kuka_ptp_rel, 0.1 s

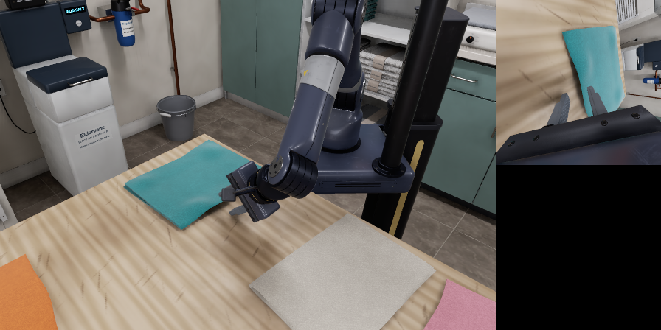R joints -67 48 78 -43 78 40, 372 354 34, 51 -50 -70, 50 -49 71, 36. Torso joints 495. Camera 350 989 584, -2 -82 -58, -100 2 1

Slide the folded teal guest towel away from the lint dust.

PTP_REL {A1 0.81, A2 -0.20, A3 0.61, A4 -0.44, A5 -0.75, A6 -0.19}
